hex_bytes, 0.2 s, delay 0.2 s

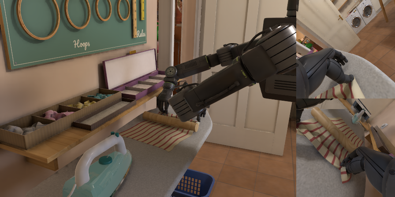R 90 463 1236, 0 100 0, -50 0 -86, 0, tips 13 49 99, 19 44 106, 3 40 103, -10 38 103, -23 40 92. L 255 468 1159, 11 98 18, -49 21 -85, 40, tips 12 -14 104, 18 -66 105, 3 -66 106, -11 -66 102, -23 -68 92. Base. Camera 1366, 0 30 95, 100 0 0

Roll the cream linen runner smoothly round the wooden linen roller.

800800800800800800FFF8008008008008008008008008008008008008008008007FA7F47AE8008008007C080680E809800800800800800800800800800800800800800800800
